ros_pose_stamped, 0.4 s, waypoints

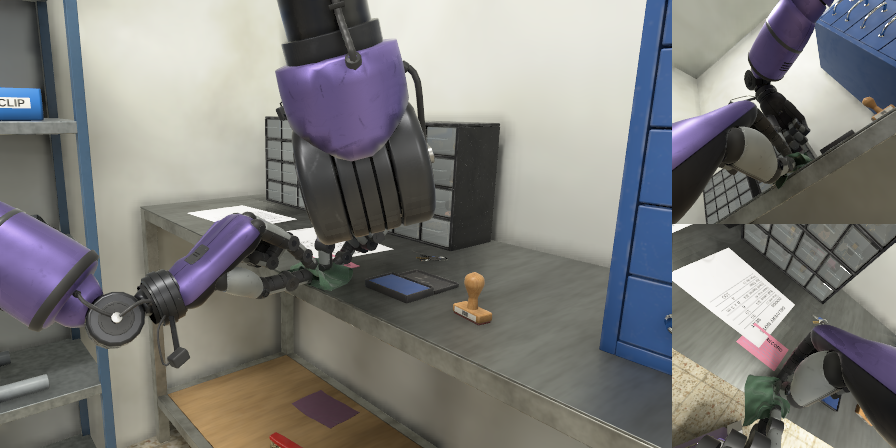R 622 -386 913, -24 29 -93, 66 -65 -38, 0, tips 27 70 215, 29 96 217, 12 79 110, -17 75 98, -39 73 89. L 561 -341 916, 64 -68 -36, -25 26 -93, 0, tips 27 -69 217, 30 -93 219, 11 -79 110, -18 -75 98, -39 -74 89. Camera -349 -502 1207, 97 11 -22, 11 -99 1
right_pose: {position: {x: 0.6217, y: -0.3862, z: 0.9129}, orientation: {x: -0.905, y: -0.378, z: 0.058, w: 0.184}}
right_gripper: {position: 0.0000}
right_thumb: {thumb_x: 0.0271, thumb_y: 0.0704, thumb_z: 0.2153}
right_index: {index_x: 0.0287, index_y: 0.0957, index_z: 0.2171}
right_middle: {middle_x: 0.0116, middle_y: 0.0786, middle_z: 0.1101}
right_ring: {ring_x: -0.0174, ring_y: 0.0750, ring_z: 0.0978}
right_little: {little_x: -0.0390, little_y: 0.0727, little_z: 0.0890}
left_pose: {position: {x: 0.5609, y: -0.3409, z: 0.9157}, orientation: {x: -0.304, y: 0.766, z: -0.525, w: 0.210}}
left_gripper: {position: 0.0000}
left_thumb: {thumb_x: 0.0274, thumb_y: -0.0691, thumb_z: 0.2166}
left_index: {index_x: 0.0296, index_y: -0.0930, index_z: 0.2188}
left_middle: {middle_x: 0.0113, middle_y: -0.0790, middle_z: 0.1100}
left_ring: {ring_x: -0.0179, ring_y: -0.0749, ring_z: 0.0980}
left_little: {little_x: -0.0386, little_y: -0.0737, little_z: 0.0891}

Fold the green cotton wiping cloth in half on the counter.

right_pose: {position: {x: 0.6218, y: -0.3859, z: 0.9134}, orientation: {x: -0.905, y: -0.378, z: 0.058, w: 0.184}}
right_thumb: {thumb_x: 0.0284, thumb_y: 0.0846, thumb_z: 0.2103}
right_index: {index_x: 0.0311, index_y: 0.0821, index_z: 0.2117}
right_middle: {middle_x: 0.0113, middle_y: 0.0786, middle_z: 0.1104}
right_ring: {ring_x: -0.0175, ring_y: 0.0752, ring_z: 0.0981}
right_little: {little_x: -0.0382, little_y: 0.0729, little_z: 0.0898}
left_pose: {position: {x: 0.5559, y: -0.3418, z: 0.9070}, orientation: {x: -0.304, y: 0.770, z: -0.522, w: 0.207}}
left_thumb: {thumb_x: 0.0283, thumb_y: -0.0878, thumb_z: 0.2104}
left_index: {index_x: 0.0326, index_y: -0.0731, index_z: 0.2108}
left_middle: {middle_x: 0.0113, middle_y: -0.0789, middle_z: 0.1098}
left_ring: {ring_x: -0.0183, ring_y: -0.0750, ring_z: 0.0976}
left_little: {little_x: -0.0377, little_y: -0.0737, little_z: 0.0891}
